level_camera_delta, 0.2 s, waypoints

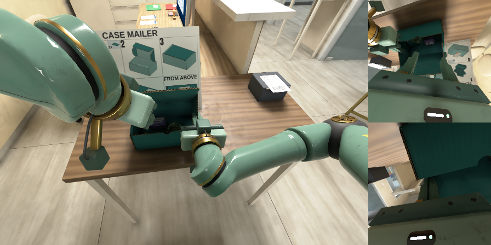R 38 361 347, -10 22 97, -99 -4 -10, 2. L -104 251 248, 1 83 56, -94 -17 28, 56. Base. Head -8 48. Camera 461, 0 74 67, 100 0 0

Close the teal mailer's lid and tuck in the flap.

R504500501500495495498 L524458502484546522500 B500500500 E501500
